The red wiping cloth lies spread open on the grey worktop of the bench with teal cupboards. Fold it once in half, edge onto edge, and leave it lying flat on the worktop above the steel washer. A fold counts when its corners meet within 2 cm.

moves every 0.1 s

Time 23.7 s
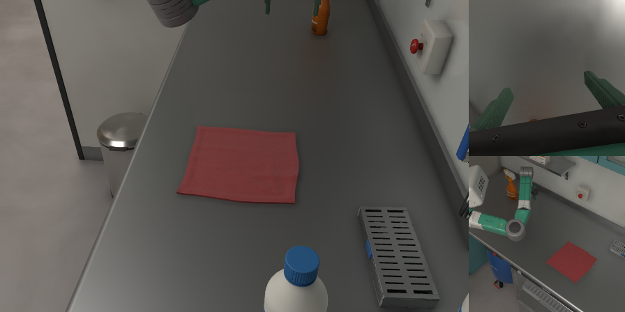C539 R535603526500600500400500509110e464580493

hold
R497501491e490494496
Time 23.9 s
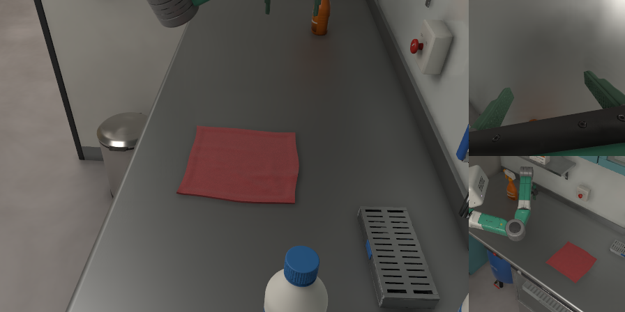C539 R535603526500600500400500509110e464580493

R493502478500500500495e477481491
R489503467e470475490
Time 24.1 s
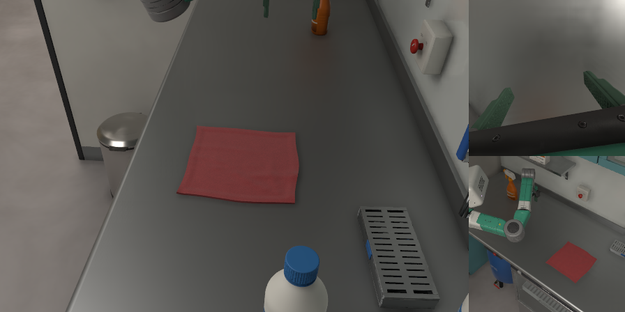C539 R533603520500600500400500509105e459577491

R487503463500500500493e466475491
R487503461
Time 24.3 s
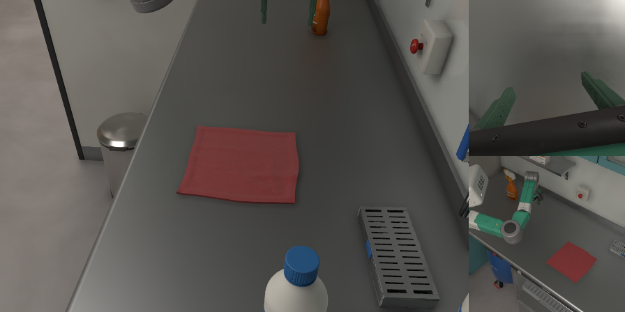C539 R530604512500600500400500509102e452571489

R486504459500500500497
R486505456
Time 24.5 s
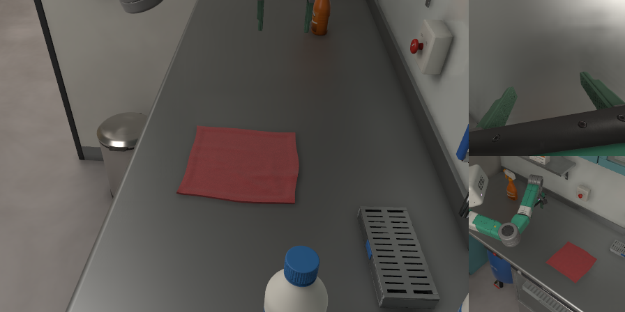C539 R527605503500600500400500509099e447571489

R484505454500501500495
R484505453
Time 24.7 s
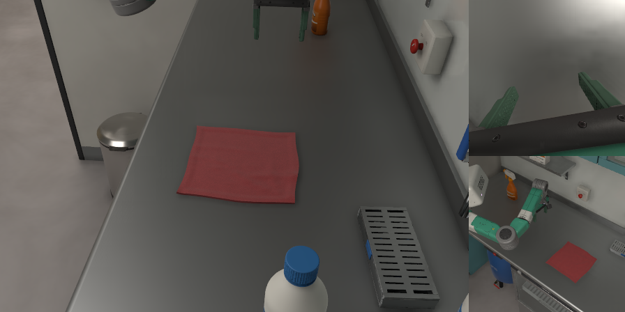C539 R524606493500600501400500509094e442572488

R484506451499500500495
R483507450499500500500
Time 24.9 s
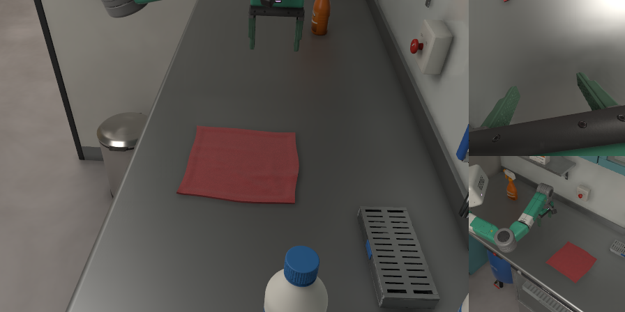C539 R520607483500600500400500509089e438573488

R483507450500501500496
R484507450
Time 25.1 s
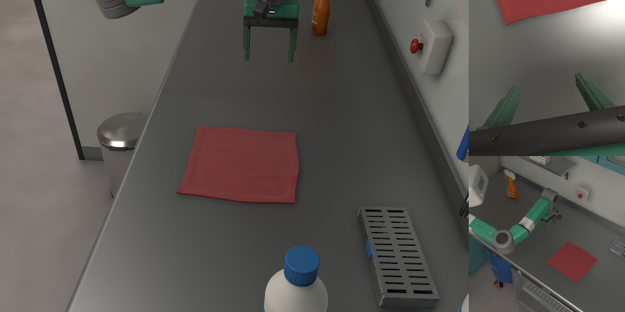C539 R517609472500600501400500510085e436574488

R484508449499500500493
R484509450499500500500
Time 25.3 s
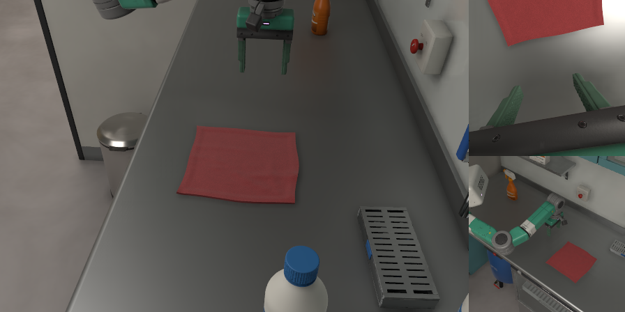C539 R513611461500600501400500510078e434574488

R483509449499501500493
R484510450
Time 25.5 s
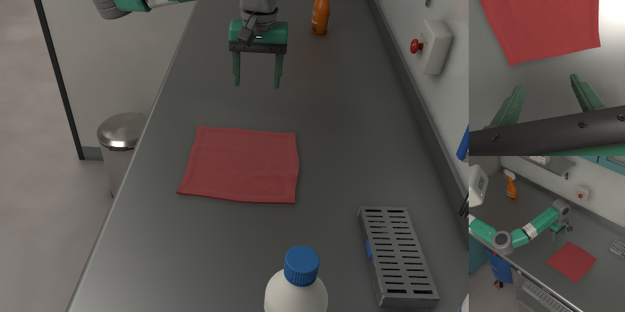C539 R509613451500600501401500511071e434574488

R484512451499500500490
R485514451499500500500
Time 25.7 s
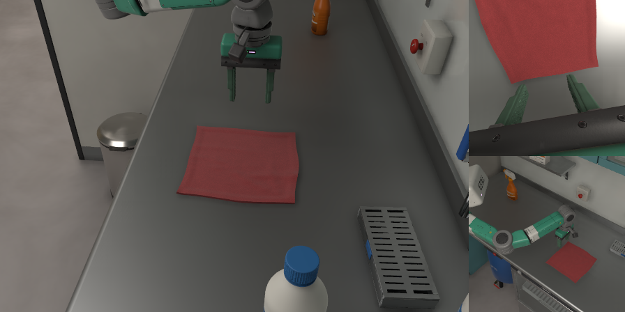C539 R506616440500600501401500510061e436574488

R485516453499501500487
R488520461e511475499
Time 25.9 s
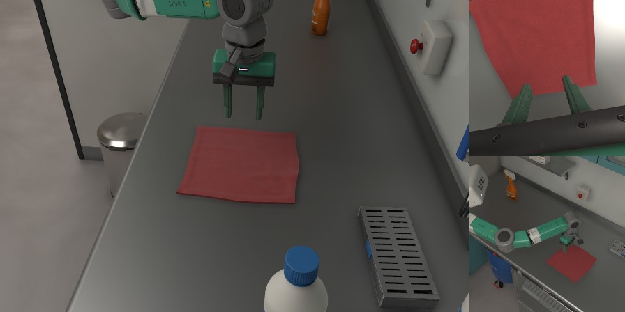C539 R503619431500600502401500511048e439574488

R491524470
R493517479498501500500
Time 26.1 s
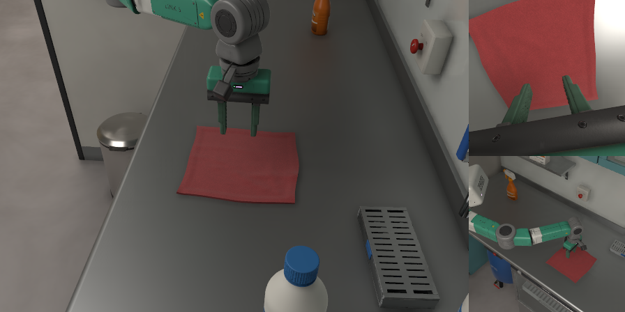C539 R500624425500600501401500511048e441569488

R499510493
hold
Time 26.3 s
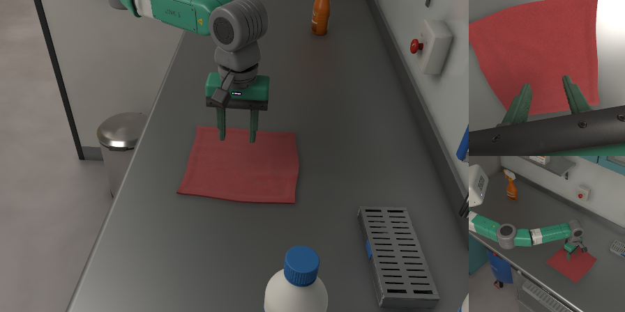C539 R500625424500600501401500512048e442570488

hold
hold
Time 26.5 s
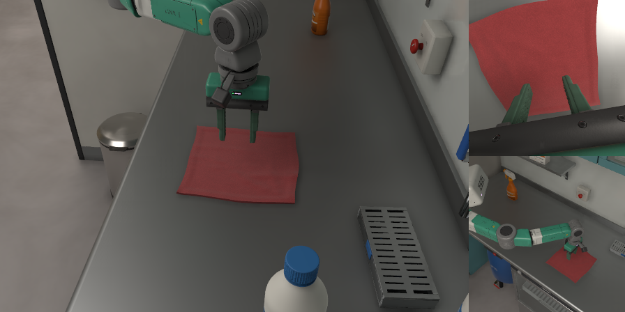C539 R500625424500600500401500512048e442570488

hold
B500502500
B500511500
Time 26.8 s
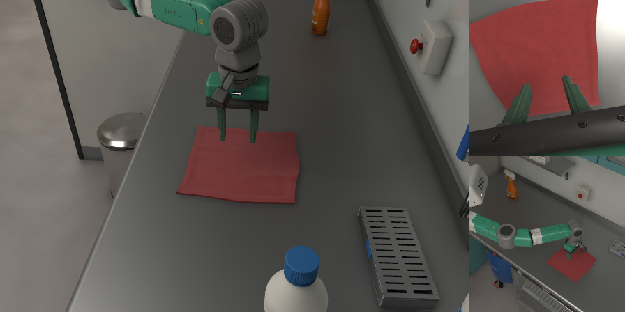C539 R500625424500600500401500512048e442570488

B500525500
B500540500
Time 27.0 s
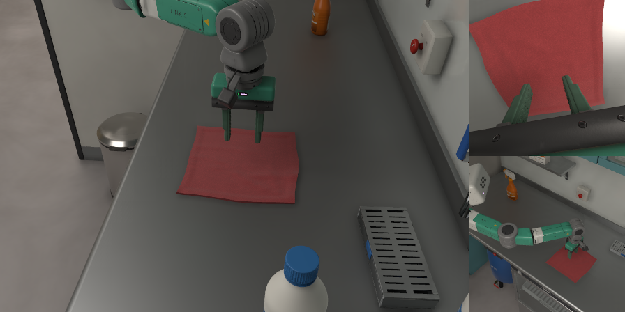C539 R505626424500600500401500512048e447570488

B500549500
B500550500
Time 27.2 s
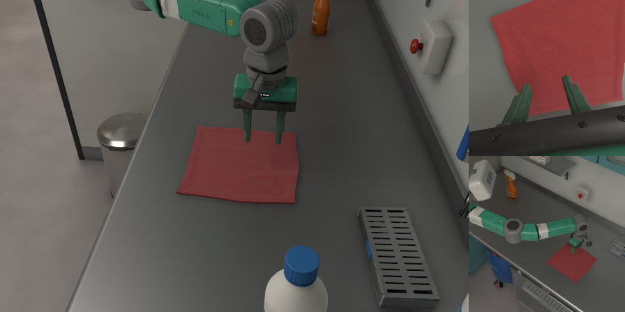C539 R513625423500600500401500512048e457570487

R500500500 B500543500
B500529500
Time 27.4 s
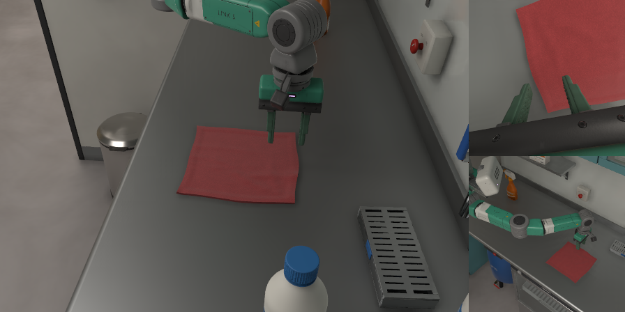C539 R526625422500600500401500512048e467570486

B500512500
hold
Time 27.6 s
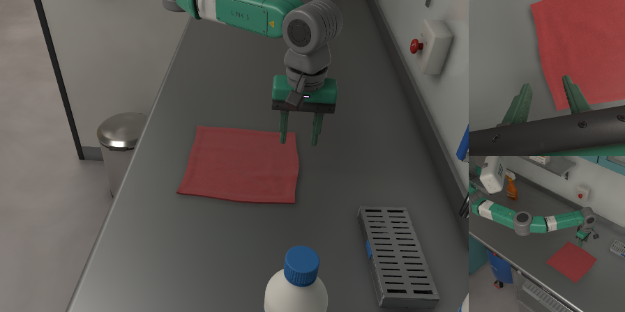C539 R530625422500600500401500512048e471570486

hold
hold
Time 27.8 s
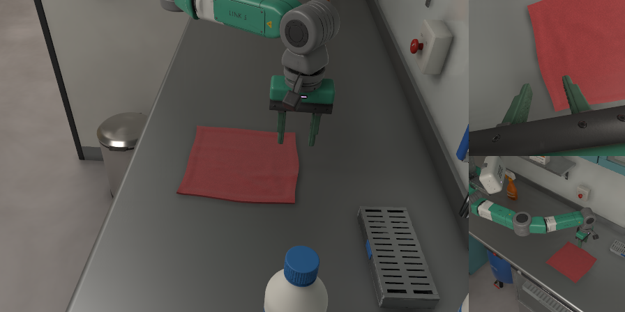C539 R528625422500600500401500512048e470570486

hold
hold
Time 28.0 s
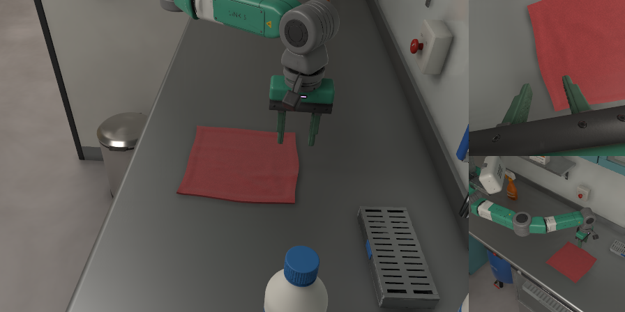C539 R528625422500600500401500512048e470570486

R502508500500500500491
R504517500500500500483
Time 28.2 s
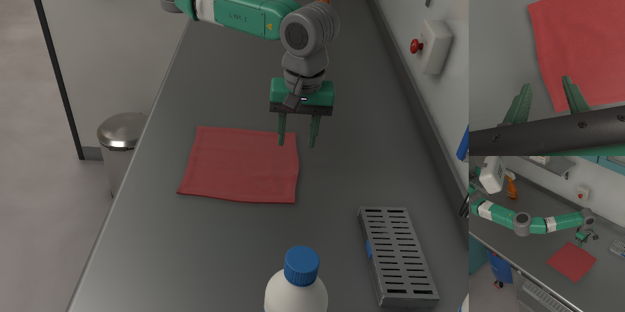C539 R529628422500600500401500512035e471570486

R505521501
R504520501500500500495
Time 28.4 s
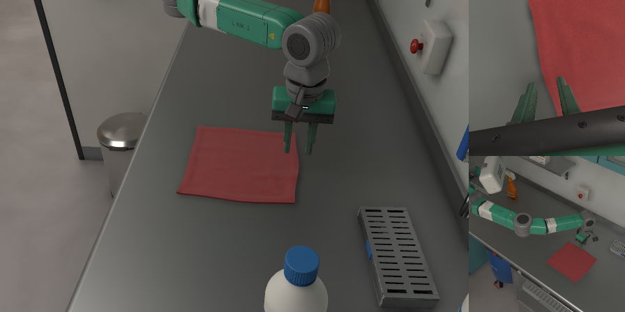C539 R530631422500600500401500512031e472573486

R502519500
R500518500
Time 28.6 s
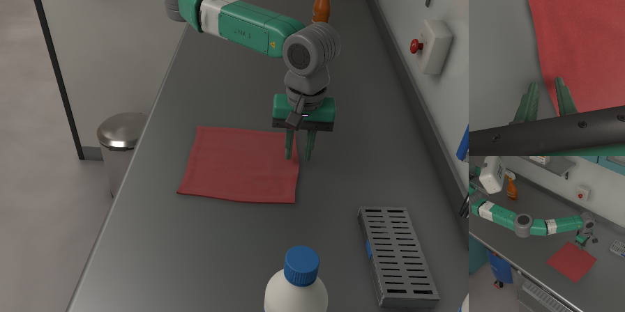C539 R530636422500600500401500512026e473575486

R500516500
R500512500
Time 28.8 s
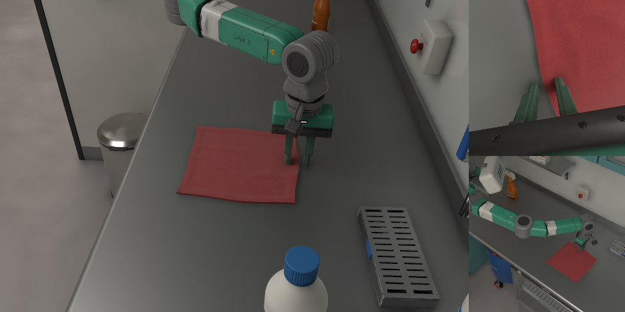C539 R530639422500600500401500512026e473577486

R500506500
hold
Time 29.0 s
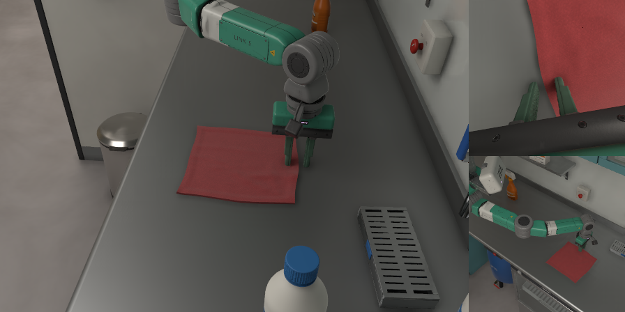C539 R530639422500600500401500512026e473577486

hold
R498504501500500500494
R496504501500500500488
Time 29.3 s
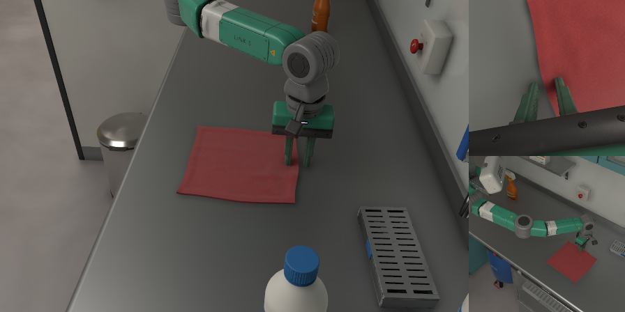C539 R530639422499600500401499512021e473577486

R495504501
R494504501500500499495
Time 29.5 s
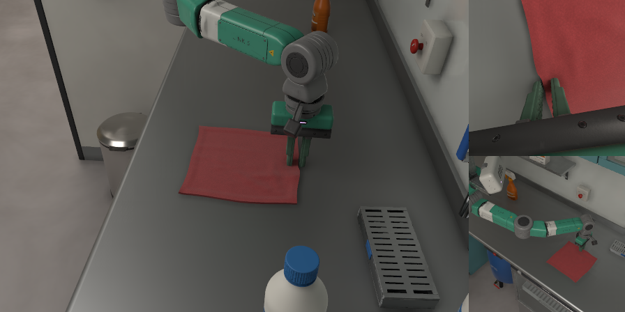C539 R530639422499600500401499512014e472577486

R493504501
R495504501500500500495
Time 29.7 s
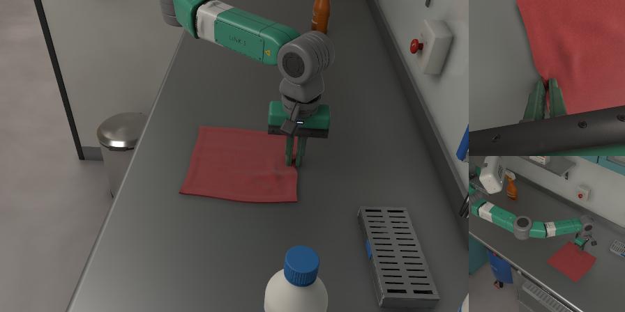C539 R528639422500600500401500512008e470578486

hold
R498503502
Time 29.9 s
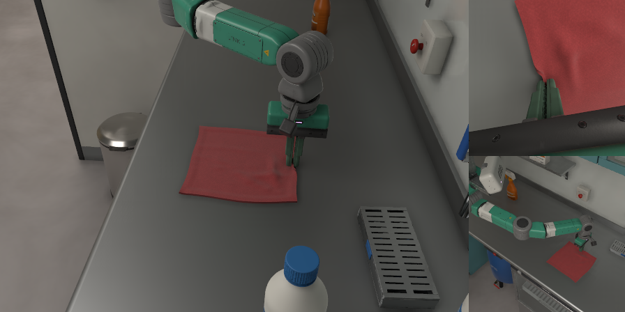C539 R528639422500600500401500511003e470578486

R498497502
R497491501e497493499
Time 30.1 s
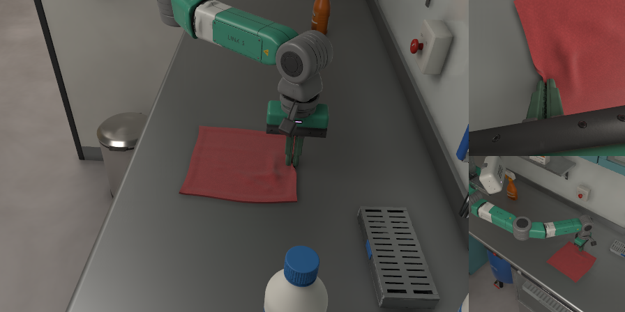C539 R528639422500600500401500511003e469577486

R495484500500500500490e493489499
R494481500e490489500
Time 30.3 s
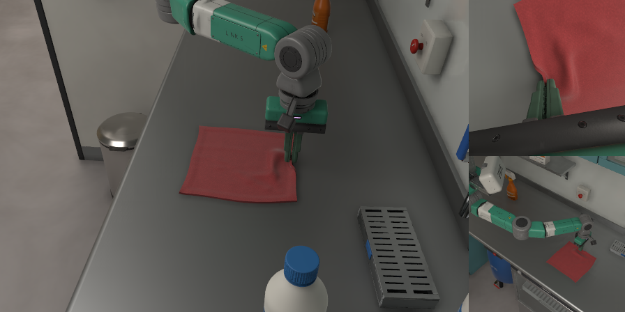C539 R527636422500600500401500512002e468575486

R496487501
R498495501
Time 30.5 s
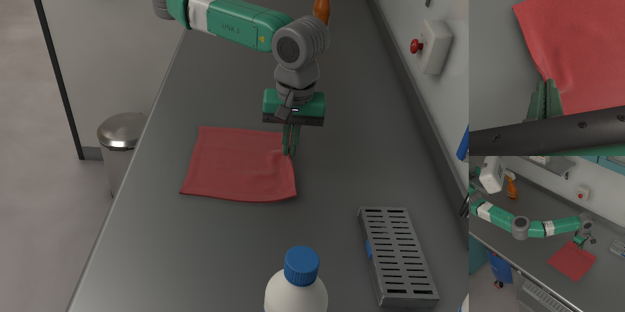C539 R526633422500600500401500511002e466574486

hold
hold
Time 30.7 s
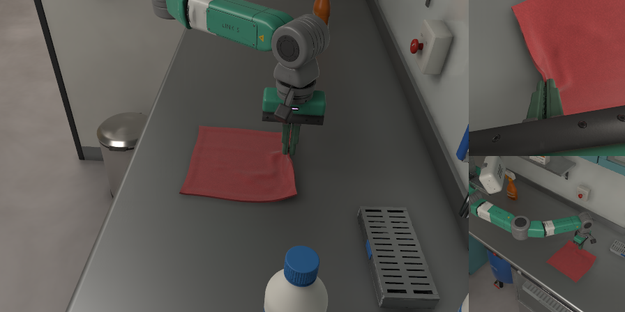C539 R526632422500600500401500511002e466574486

hold
hold
R491490501500500502500
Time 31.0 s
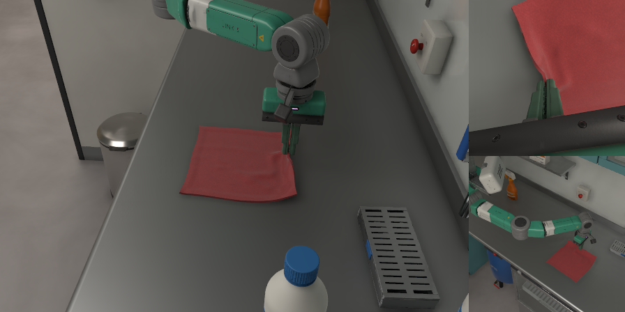C539 R526632422500600500401500511002e466574486

R481481502501500504500
R471481502501500505500
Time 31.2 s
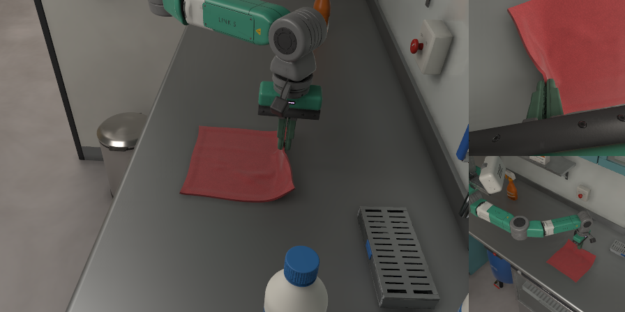C539 R523629423498600500401498511002e464571486

R465488504501500505500
R461494505501500504500e469495502
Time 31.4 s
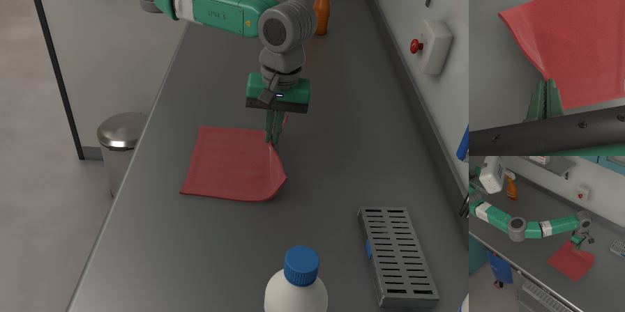C539 R515625424494600500401494511002e458570486

R460499505501500501500e465497503
R461503504500500497500
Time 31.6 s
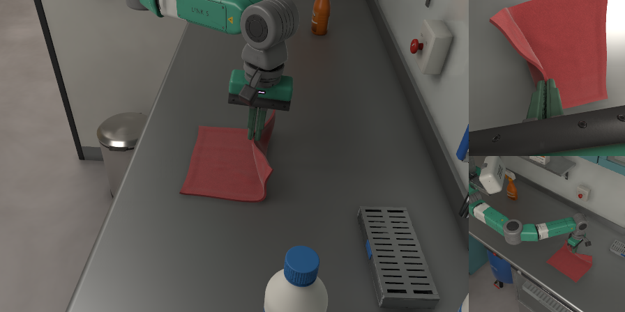C539 R508625424492600500401492511002e450569487

R462507505500500494500
R466509504499500489500
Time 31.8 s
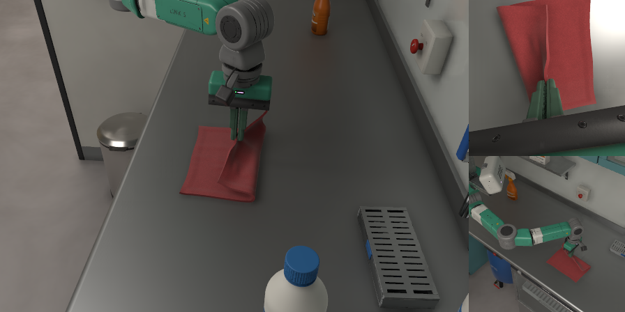C539 R500626425495600500401496511002e441571489

R470510504499500484500
R474511503499500482500e456523521
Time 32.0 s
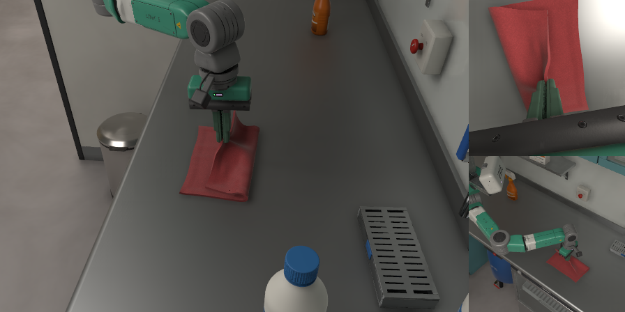C539 R492628426508600499401508511002e431576492

R479510502498500481500e461522522
R483509502498500481500
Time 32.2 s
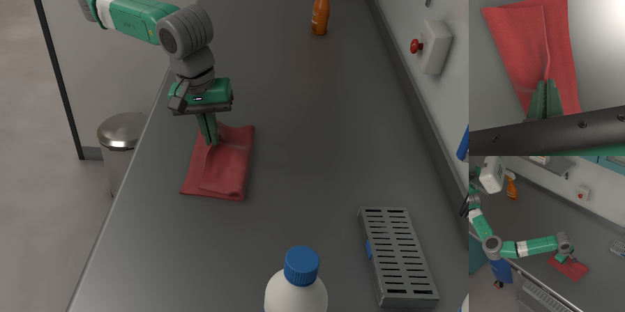C539 R487630427521598498403521511002e422580497

R485509502498500481500
R487509501498500481500
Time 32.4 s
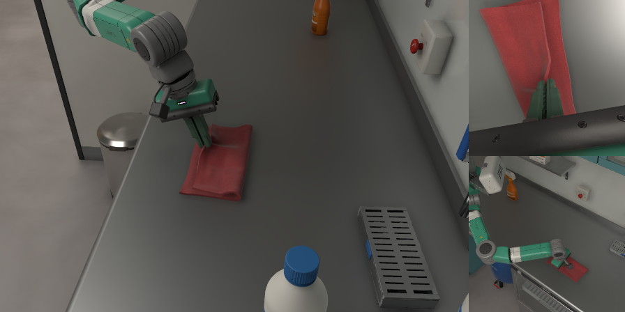C539 R484632427534594496407535510002e416586502

R488508501498500482500
R489507501498500482500
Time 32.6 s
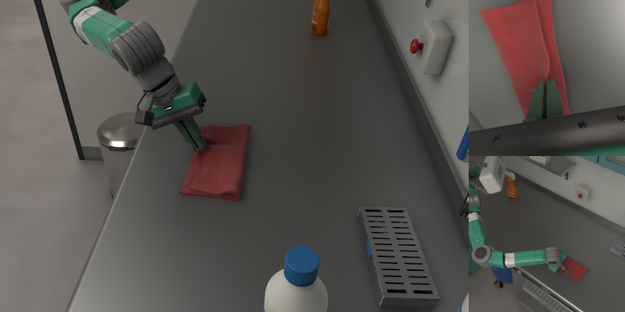C539 R481634428547588495412547510002e413592506

R490507501498500482500
R491506501498500481500
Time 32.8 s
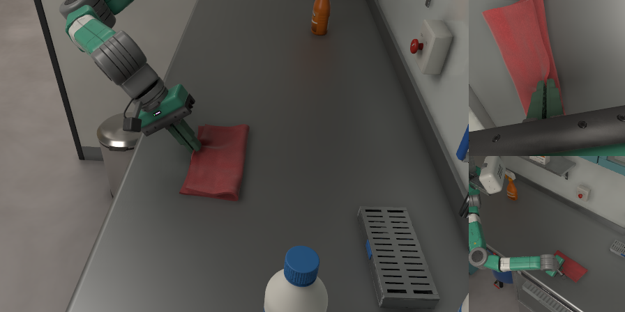C539 R479635428558581493419558509002e411598510

R492506501498501483500e495523517
R495504501499500490500
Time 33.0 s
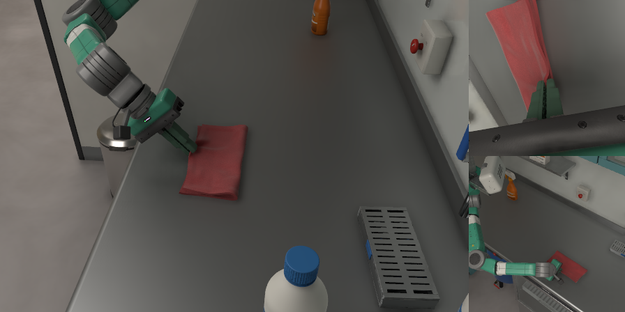C539 R477637428568573492427568508002e410604514

R498501500500500496500
hold
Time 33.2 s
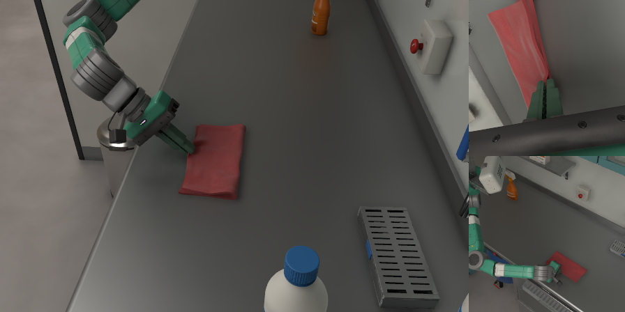C539 R477637428570571492430571508002e410605515

hold
R500500500500500500514
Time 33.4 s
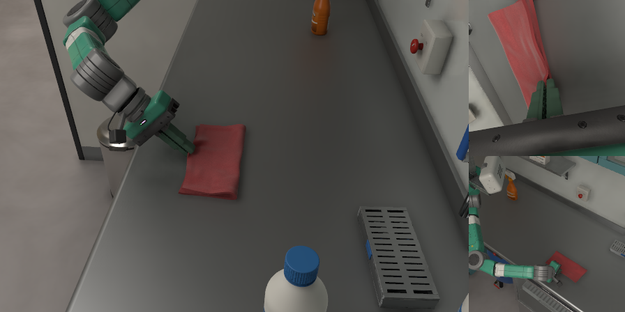C539 R477637428570571492430571508002e410605515

hold
hold
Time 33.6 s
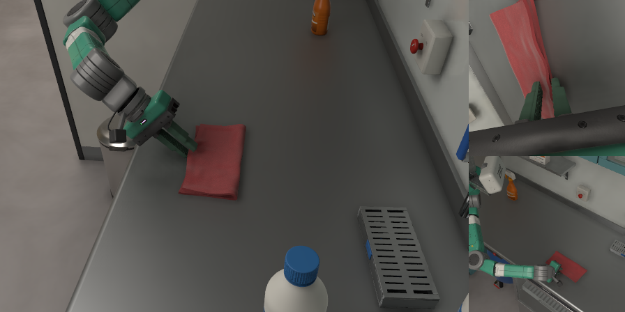C539 R477637428570571492430571508016e410605515

hold
R499500500500500500510
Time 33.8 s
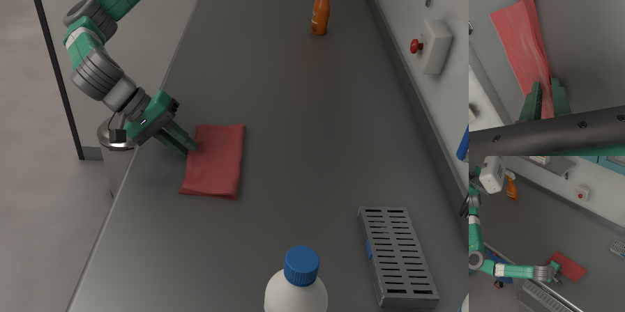C539 R477636428571570492430571508023e410605515

R494493501
R485488502500500502516
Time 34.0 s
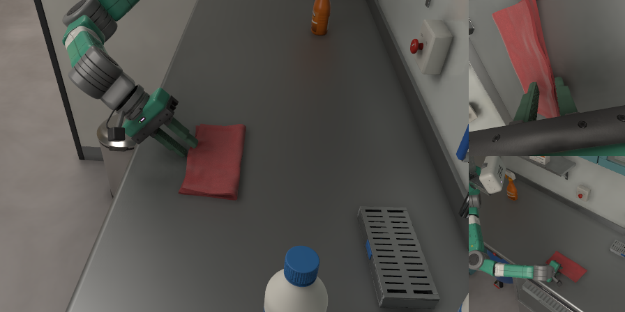C539 R475635428570571492430571508036e409604515

R486478501501500507500
R491473500502500513511
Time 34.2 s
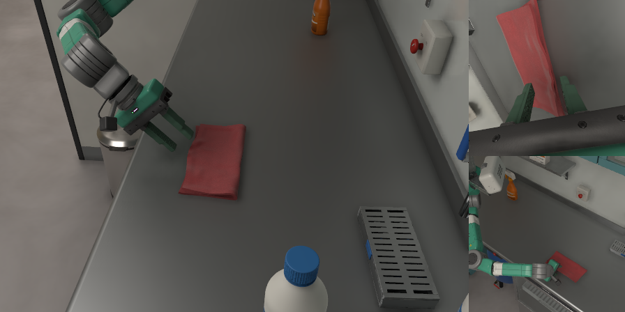C539 R472630429566575493426566509050e407601515

R494473500502500518500
R495477502502500519510e498460485
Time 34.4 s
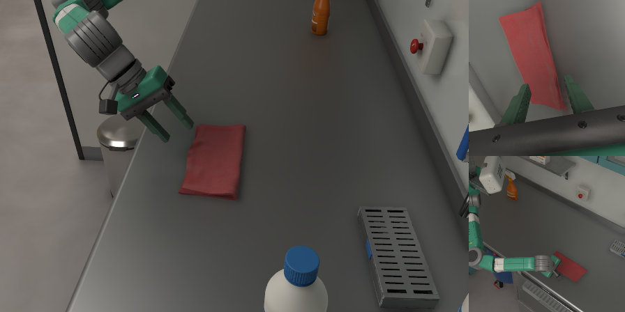C539 R471624429555583494417555510061e407594512

R498478504502500519500
R501477507502500519510
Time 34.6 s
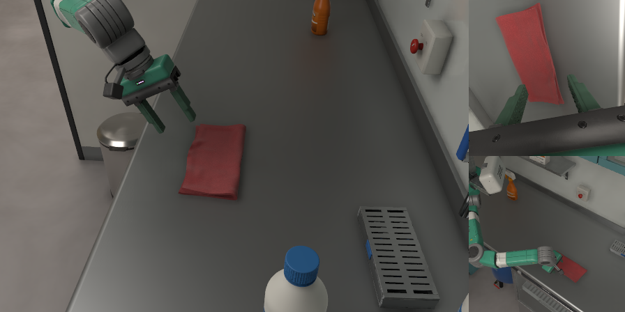C539 R471620430543590495411543511071e407585509

R505476512502499520500
R509477517502499520510
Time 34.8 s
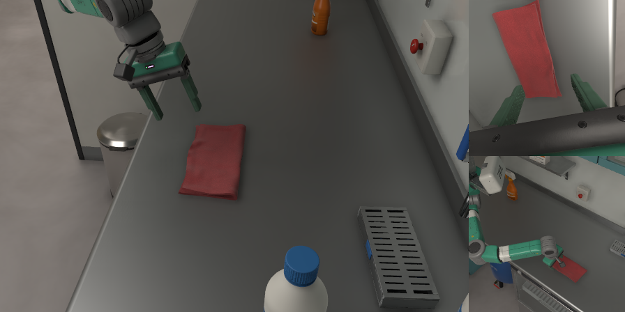C539 R472614433529596496405530511081e408578506

R513480521502500519500
R517482524503500518508
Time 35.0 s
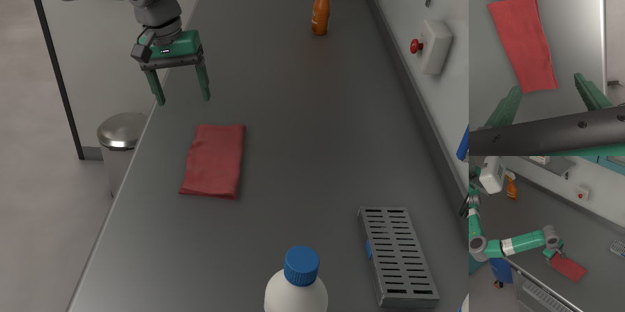C539 R474611436519598497403520511082e410572504

R518484524503500516500
R517488522502500513500e514476491
